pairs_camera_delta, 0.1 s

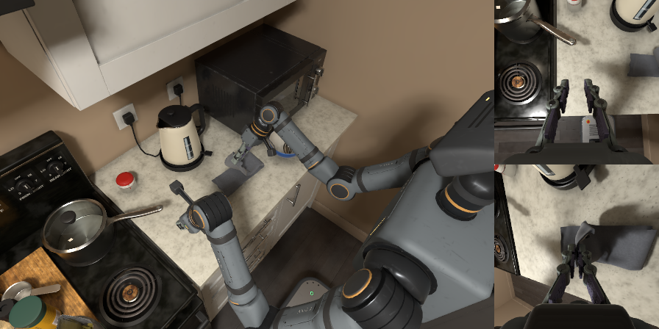R -37 -19 1052, -51 65 56, 59 -21 78, 4. L -167 151 791, -42 24 87, 65 -60 48, 28. Camera 1816, 4 -63 -78

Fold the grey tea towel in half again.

R: position x=-13 y=+26 z=+9 rotation rx=-5.3 ry=-3.1 rz=+2.3 grip=+1 | L: position x=+0 y=+0 z=+0
